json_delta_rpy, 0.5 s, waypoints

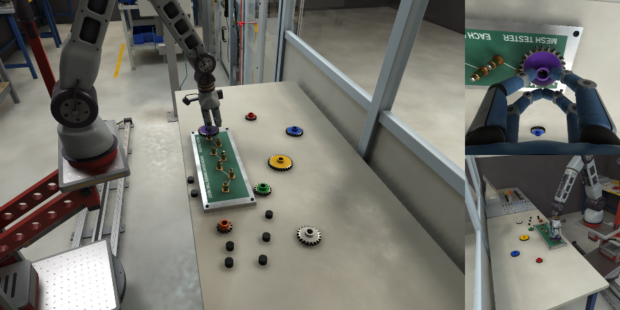R 703 -20 928, 10 -1 -99, 13 99 0, 17, tips 19 -16 145, 18 17 145, -18 5 141, -18 -5 141. Base. Camera 358 -970 1548, 33 73 -60, 91 -41 0

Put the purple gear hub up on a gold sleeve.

{"arm": {"position": {"x": 0.3, "y": 0.4, "z": -11.6}, "rotation": {"roll": -0.2, "pitch": 0.0, "yaw": 0.1}, "grip": 0.02, "thumb": {"thumb_x": -0.1, "thumb_y": 35.1, "thumb_z": -21.6}, "index": {"index_x": 0.0, "index_y": -47.2, "index_z": -32.9}, "middle": {"middle_x": 0.0, "middle_y": -33.3, "middle_z": -24.4}, "ring": {"ring_x": 0.0, "ring_y": 33.8, "ring_z": -25.3}}, "base": {"forward": -0.2, "left": -0.2, "turn_left": 0.0}}
